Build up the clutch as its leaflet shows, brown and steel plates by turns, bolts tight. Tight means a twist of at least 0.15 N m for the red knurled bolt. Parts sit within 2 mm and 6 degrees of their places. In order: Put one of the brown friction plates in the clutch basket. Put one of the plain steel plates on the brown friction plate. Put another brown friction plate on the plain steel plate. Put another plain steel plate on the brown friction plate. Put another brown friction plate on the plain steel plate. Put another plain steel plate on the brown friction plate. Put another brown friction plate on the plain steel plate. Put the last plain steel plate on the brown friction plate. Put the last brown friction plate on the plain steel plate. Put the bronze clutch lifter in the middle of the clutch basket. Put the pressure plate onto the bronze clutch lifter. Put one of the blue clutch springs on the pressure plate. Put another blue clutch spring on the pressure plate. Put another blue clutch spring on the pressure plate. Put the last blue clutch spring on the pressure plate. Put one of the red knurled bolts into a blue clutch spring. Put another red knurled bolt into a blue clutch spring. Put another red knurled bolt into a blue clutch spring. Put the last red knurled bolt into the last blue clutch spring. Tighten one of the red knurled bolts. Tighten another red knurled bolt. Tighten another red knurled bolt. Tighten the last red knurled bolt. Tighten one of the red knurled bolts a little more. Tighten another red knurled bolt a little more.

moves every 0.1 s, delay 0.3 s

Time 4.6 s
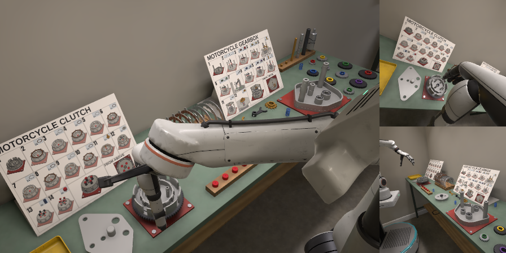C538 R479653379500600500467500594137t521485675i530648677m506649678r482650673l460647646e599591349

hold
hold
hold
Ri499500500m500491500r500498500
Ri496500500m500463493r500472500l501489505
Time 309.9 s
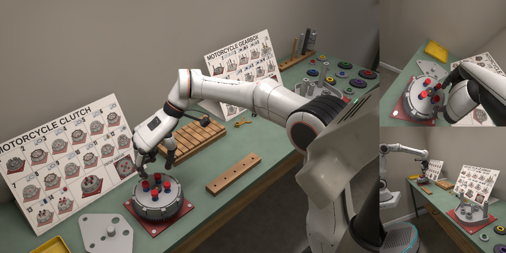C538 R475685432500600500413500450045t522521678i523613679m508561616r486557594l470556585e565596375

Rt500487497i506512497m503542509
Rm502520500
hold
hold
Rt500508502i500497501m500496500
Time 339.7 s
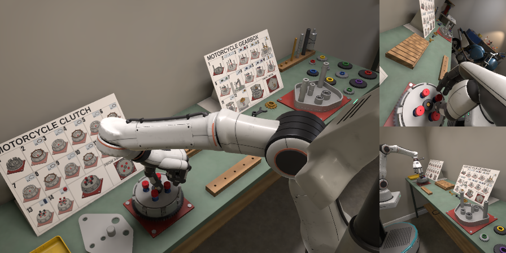C538 R484688424500600501585500553031t519538676i536590678m508590678r486561585l469558577e552598364

R501499500500481501500r500500503l501500503
R501499500500481501500r500500503
R501499499500482500500
R501499499501482500500
R501498500501481501500
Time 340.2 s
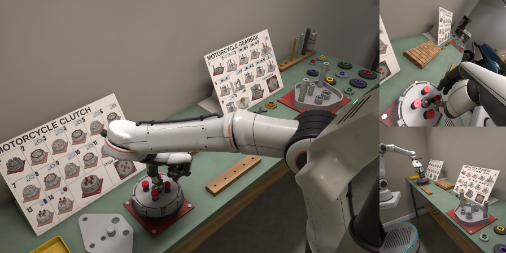C538 R484686424500600500565500576028t521542677i534591678m509591678r486557592l470555584e560595360

R501498500500481501500
R501498499500482501500
R501498499500484501500
R502498500500487501500
R502499500500491500500
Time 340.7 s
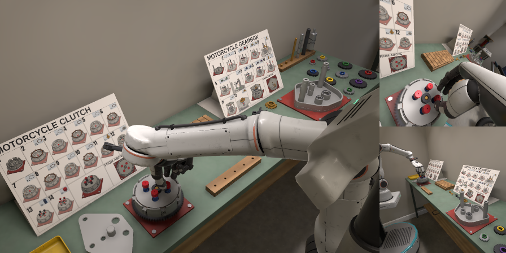C538 R484686424500600500531500595028t521542677i534591678m509591678r486557594l470555585e572592356

R502499501501495500500
hold
R501500500
R501508500
R501515500
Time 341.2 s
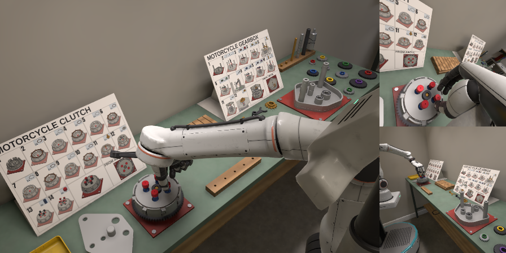C538 R484686424500600500513500599028t521542677i534591678m509591678r486557594l470555585e577591354

R501513500
R501506500
hold
hold
hold
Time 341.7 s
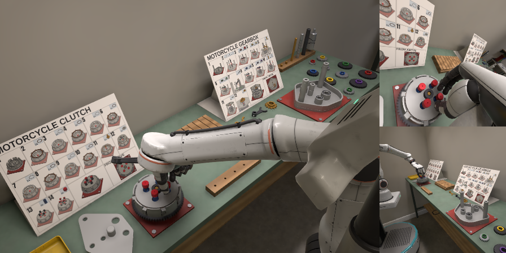C538 R484691424500600500513500599028t521542677i534591678m509591678r486557594l470555585e575591355

Rt500506500i500494500m500495500
hold
Rt500506499i500494499m500495500
Rt500501499i500494499m500495500
R501500500i500495500m500495500
Rm500495500
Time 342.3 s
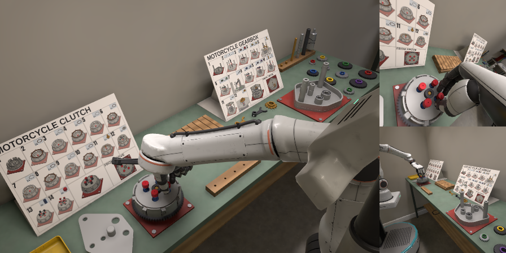C538 R484691424500600500513500599018t521546677i534585678m509586678r486557594l470555585e575591355

R501499500500504500500i499500500m499500500
R502498501499511501500t501513497i498495498m499496498r500501498l500501498
R502499501499515501500t502524492i498490496m499490495r500500496l500500496
R501499501500517500500t504532488i497485494m499486493r500500496l501500496
R501499501500517499500r500500496l501501496
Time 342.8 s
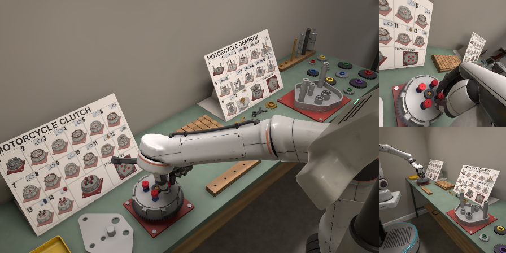C538 R484691424499600500521500598014t521546676i533582678m508581678r486557593l470556584e574592355

R501499501500517500500t505531489i497485495r500500496l501501496
R502498501500517500500r500500496
R502499501500518499500t508530489r500501496l500501497
R502499501500518499500r499501496l500501497
R502499500500518500500
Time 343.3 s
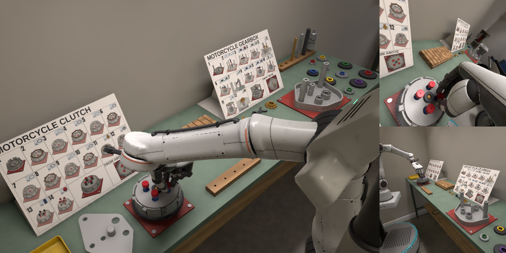C538 R484691424499600500550500586009t517549676i534579678m508579677r486557586l470556578e564593358

R502499500499518500500t512531489i497488495r499501497l500501497
R502499500499518500500
R502499500500515500500
R502499500500511500500t515530489m500486494r500502499l500501499
R503499500499508500500
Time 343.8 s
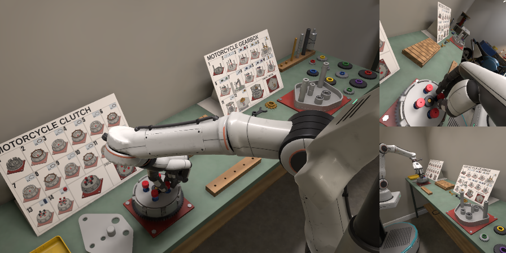C538 R484691424499600501576500565008t514550675i534578677m508580677r486558581l469558573e555596362

R503498500499507500500t517530489i496488495r500502499
R501499500500498500500
R501499499501496500500
Rt519530489
hold
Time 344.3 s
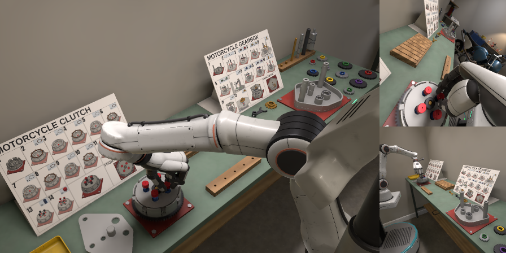C538 R484691424499600500583501556008t513550675i534578677m508581677r486560580l469559572e552598364

hold
R502499500500497500500t512519495i498492497m500491496
R502499500500494500500t502503499i500499499m500498499
R502499499500493501500t500499500i500501500m500501500
R501499500500494501500t500499500i499501500m500502500
R501498500500495500500t500499500i499502500m500502500
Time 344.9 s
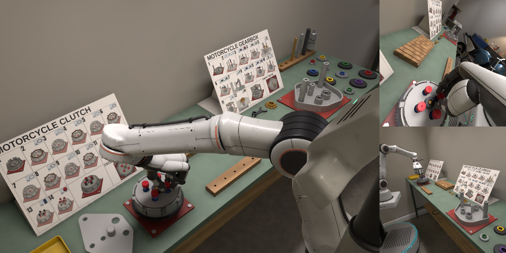C538 R484691424499600501578500562009t514549676i534578677m508581677r486560580l469559572e554597363

R501497500500497500500t500498500i500502500m500503500
R502494500t503493500i500509500m500508500r500499502l501498503
R502490500t505493500i500512500m500508500r500495505l500498505
R501481499t506496500i500508500r500498508l501496505
R503472498t504499501r500499506l501498507
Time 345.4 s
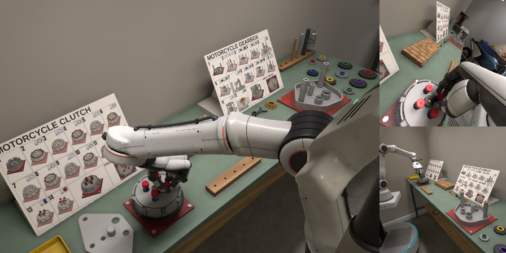C538 R484691424499600501572500569015t514547676i534582678m508584677r486560580l469559572e557596361

R513466496r500499505l501500505
R526464494r500500503l500501504
R538467492t501501500r500500503l501500503
R545473490r500500503
R548477490r500500503
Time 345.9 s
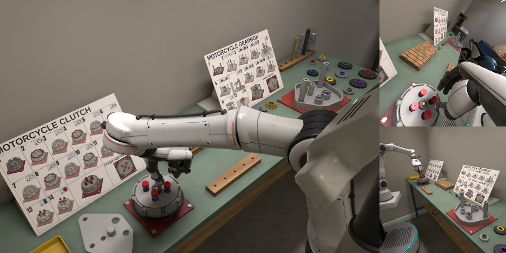C538 R486680423498600501572500569031t520540677i534592678m508592677r486557589l469556581e561594360

R549477491l500500501
R545480492
R539483492
R528488494
R517493497
